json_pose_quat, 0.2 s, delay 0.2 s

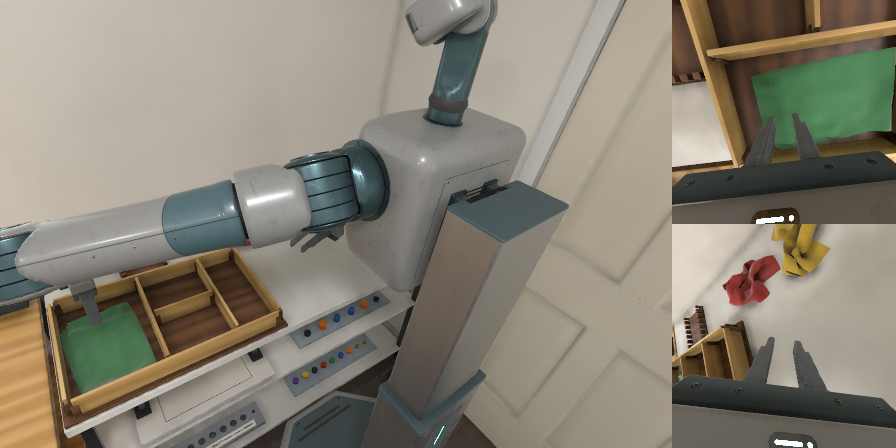R 494 -28 79, 47 33 -82, -43 -72 -54, 34. L 528 577 51, 0 0 -100, -100 1 0, 30. Base. Camera -319 550 855, 62 -56 -56, -60 -79 12
{"right": {"position": [0.494, -0.028, 0.079], "rotation": [0.238, -0.909, 0.287, -0.184], "gripper": 0.034}, "left": {"position": [0.528, 0.577, 0.051], "rotation": [0.000, 0.705, -0.709, 0.001], "gripper": 0.030}, "base": [0.000, 0.000, 0.000]}

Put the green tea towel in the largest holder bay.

{"left": {"position": [0.527, 0.577, 0.040]}}
